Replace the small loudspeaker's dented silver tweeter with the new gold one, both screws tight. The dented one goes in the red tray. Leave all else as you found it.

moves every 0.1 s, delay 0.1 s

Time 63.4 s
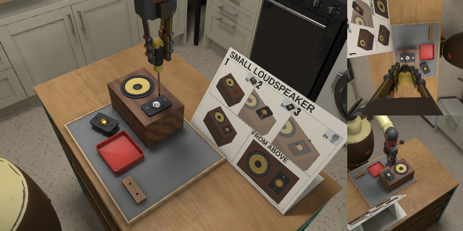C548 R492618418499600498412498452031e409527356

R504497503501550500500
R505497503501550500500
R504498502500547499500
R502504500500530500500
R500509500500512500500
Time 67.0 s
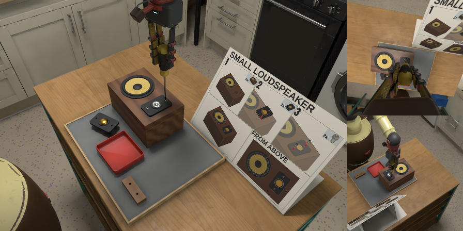C548 R493625416502600500580498440031e414530359

R498501499500437500500
R498501499500437500500
R498501499500437500500
R498501499500438500500
R498500499500438500500
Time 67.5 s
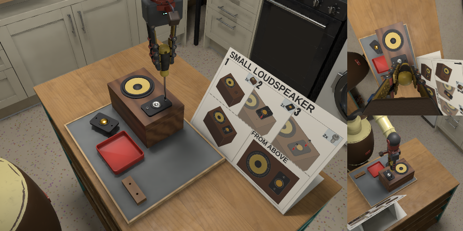C548 R496625415501600502589499546031e414530359

R498500498501437500500
R499500498501441500500
R498496498501462499500
R498493499500489499500
R498492500500521499500
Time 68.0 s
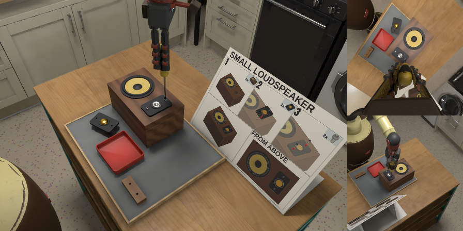C548 R498625416499600502521498598031e413530359

R499495500500545500500
R499498500501557500500
R500499500500559500500
R500498500500559500500
R500498501500559500500
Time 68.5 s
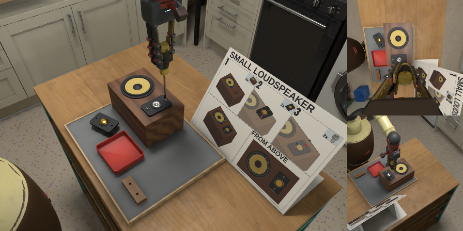C548 R496624415501600502587498549031e413530359

R501498500500559500500
R501498499500559500500
R502498499500560500500
R501498498500560500500
R501498498500559500500
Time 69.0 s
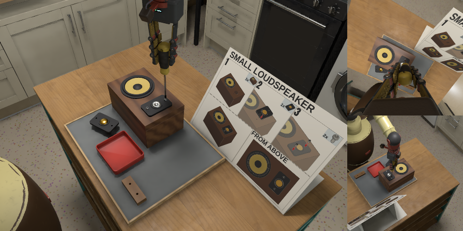C548 R494624417502600500585498447031e413530359

R500498497500559500500
R500498497500560500500
R500499497500560500500
R499499497500559500500
R499499497500559500500
